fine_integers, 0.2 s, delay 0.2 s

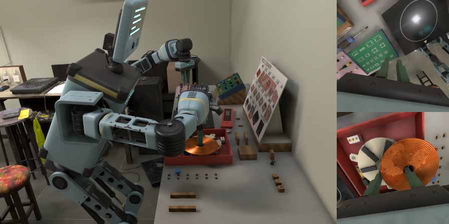R 481 -72 82, -2 -1 -100, 1 -100 0, 64. L 410 386 197, 0 0 -100, -70 -71 0, 21. Base. Camera 482 -1143 673, -11 91 -39, 99 9 -7
48121,-7160,8192,31364,127,-256,6351,41049,38626,19674,29032,-11945,-27,2078,0,0,0

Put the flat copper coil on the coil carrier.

49735,-591,7970,31366,139,-164,5362,41031,38628,19667,29024,-11943,-17,2078,-1,-1,0
